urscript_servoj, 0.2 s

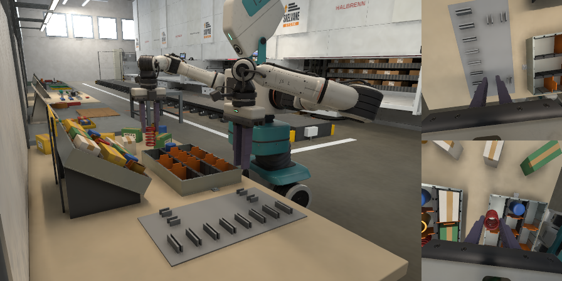R joints 112 26 -102 88 -71 89 -37, 488 -108 1002, 1 0 -100, -99 -12 -1, 42. L joints 100 83 -82 123 101 -104 -132, 337 372 987, 0 0 -100, 12 -99 0, 24. Torso joints 331. Base. Camera 747 1058 1259, -40 -88 -25, -91 41 1
servoj([1.9530, 0.4457, -1.7760, 1.5281, -1.2344, 1.5508, -0.6509]) # right
rq_move(171) # right
servoj([1.7448, 1.4513, -1.4308, 2.1394, 1.7608, -1.8217, -2.3080]) # left
rq_move(207) # left
set_torso([0.331])
set_base([0.000, 0.000, 0.0000])

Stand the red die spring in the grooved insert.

servoj([1.9771, 0.3995, -1.7552, 1.6298, -1.2017, 1.5278, -0.5071]) # right
rq_move(190) # right
servoj([1.7464, 1.4519, -1.4294, 2.1396, 1.7624, -1.8235, -2.3080]) # left
set_torso([0.330])
set_base([0.000, 0.000, 0.0003])
